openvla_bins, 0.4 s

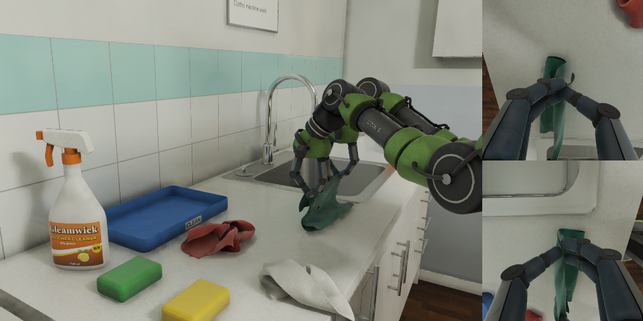R 276 34 1080, -1 97 24, 88 12 -45, 0, tips 0 -8 142, 12 8 144, -12 8 144. L 164 75 924, -1 97 24, -83 -14 54, 0, tips 0 4 142, 12 -5 144, -12 -7 145. Base. Camera 381, 1 -97 -24

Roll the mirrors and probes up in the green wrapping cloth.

154 146 116 128 128 128 0 128 128 128 128 128 128 128 128 128 151 145 117 128 128 128 0 128 128 128 128 128 128 128 128 128 128 128 128
